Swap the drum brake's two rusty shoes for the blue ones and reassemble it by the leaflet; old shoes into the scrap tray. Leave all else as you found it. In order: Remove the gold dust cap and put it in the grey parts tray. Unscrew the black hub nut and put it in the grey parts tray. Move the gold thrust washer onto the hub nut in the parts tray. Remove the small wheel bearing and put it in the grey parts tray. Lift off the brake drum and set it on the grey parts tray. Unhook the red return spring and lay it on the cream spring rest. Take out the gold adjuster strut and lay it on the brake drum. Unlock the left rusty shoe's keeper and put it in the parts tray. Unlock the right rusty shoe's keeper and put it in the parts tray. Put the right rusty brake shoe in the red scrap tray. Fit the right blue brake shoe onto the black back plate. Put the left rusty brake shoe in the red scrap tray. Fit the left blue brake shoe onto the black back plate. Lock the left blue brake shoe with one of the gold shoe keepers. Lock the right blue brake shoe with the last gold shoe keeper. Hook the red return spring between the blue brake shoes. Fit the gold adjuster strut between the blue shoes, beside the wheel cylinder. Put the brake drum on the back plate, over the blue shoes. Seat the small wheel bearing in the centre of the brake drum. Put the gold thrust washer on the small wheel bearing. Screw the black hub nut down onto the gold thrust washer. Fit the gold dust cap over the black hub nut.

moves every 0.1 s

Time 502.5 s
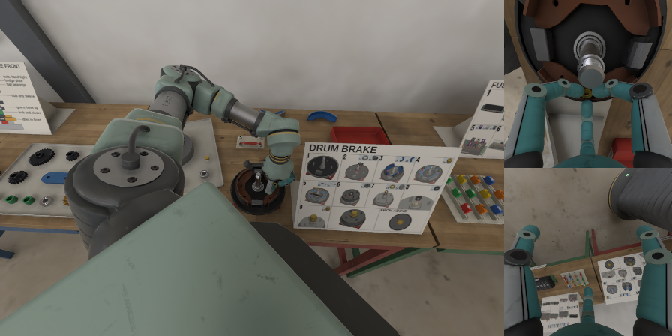C554 R628553214500600500433500575142t500418647i571541647m429541647e598498150 L517647340500600499456501590019t500516632i514492633m484489633e453571364 E548554

L499500499501556500500t500506500i506497499m497499500e508486504
L499499498500553500500m498501500
L499499498500536500500i501499500
L499499499500518500500m500501500
hold
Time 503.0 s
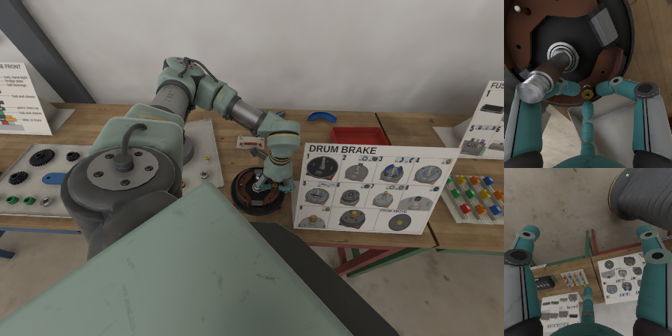C554 R628553214500600500433500575142t500418647i571541647m429541647e598499149 L517647340499600500511500599027t500521633i519490632m481489633e455567365 E548554

hold
hold
Lt500495500i496502500m504503500
hold
Lt500495500i496502500m504502500
Lt500496500i496502500m505502500
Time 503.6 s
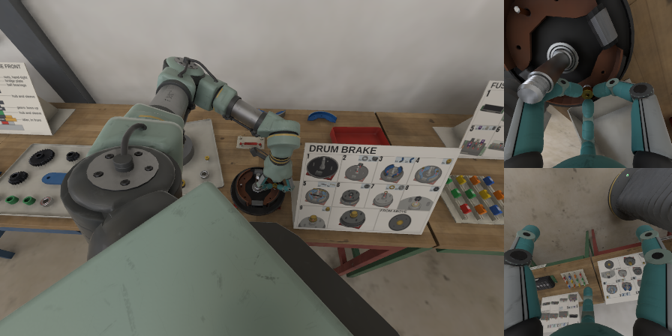C554 R628553214500600500433500575142t500418647i571541647m429541647e598499149 L517647340500600500512500599017t500516633i515492632m486492633e455567365 E548554

Lt500496500i496502500m505502500
Lt500496500i496502500m501500500
Lt500496500i496502500m500500499
Lt500501500i499500500m501501499
Lt500497497i495503496m506504496
Lt500494495i491506493m511506493
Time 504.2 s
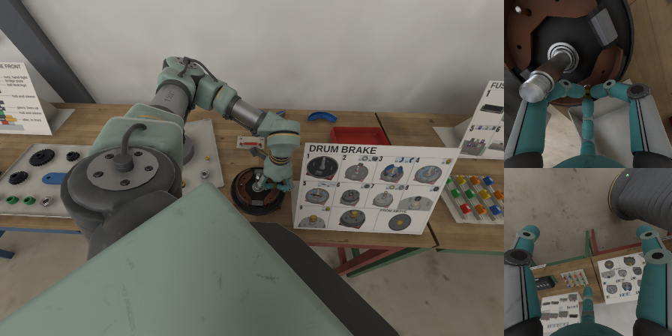C554 R628553214500600500433500575142t500418647i571541647m429541647e599499149 L517647340500600500512500599012t500513633i512493633m486493633e455567365 E548554

L499500500t500491494i488507490m514508490
Lt500492494i489507491m513507491
Lt500491494i487507490m514508490
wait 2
L499500500500493500500
L499500500500484500500
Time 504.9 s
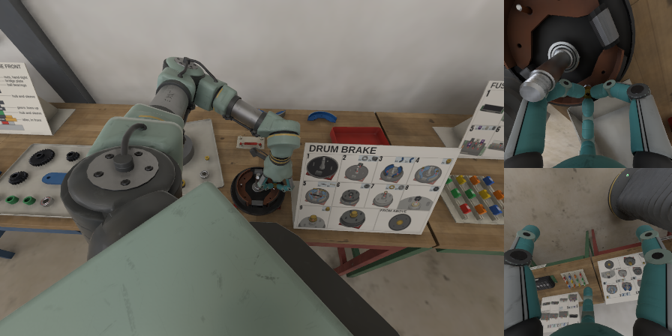C554 R628553214500600500433500575142t500418647i571541647m429541647e599499149 L517647340500600500508500600012t500513632i512493633m487492633e455567365 E548554

L499500500500473500500
L499499500500465500500
L499499500500460500500
L499499500500458500500
L499499500500458500500
